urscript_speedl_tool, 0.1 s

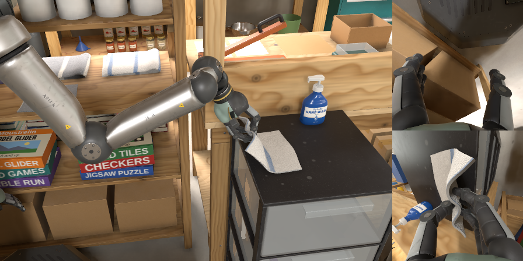R 141 616 856, 51 86 7, -85 52 -11, 3, tips 0 -10 146, 23 -2 146, 0 11 149, -23 1 147. L -789 1135 1027, 6 100 7, -76 9 -64, 126, tips 0 75 145, 23 -74 147, 0 -74 147, -23 -74 147. Camera 1571, -1 58 82, 100 1 0

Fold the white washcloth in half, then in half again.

speedl(in_tool([-0.012, -0.103, 0.042, -0.46, -0.06, 0.03]), a=5) # right
rq_move(255) # right
set_thumb([0.000, 0.000, 0.000]) # right
set_index([0.000, 0.000, 0.000]) # right
set_middle([0.000, 0.000, 0.000]) # right
set_ring([0.000, 0.000, 0.000]) # right
speedl(in_tool([-0.003, -0.002, 0.002, 0.00, 0.00, 0.00]), a=5) # left
rq_move(0) # left
set_thumb([0.000, 0.000, 0.000]) # left
set_index([0.000, 0.000, 0.000]) # left
set_middle([0.000, 0.000, 0.000]) # left
set_ring([0.000, 0.000, 0.000]) # left
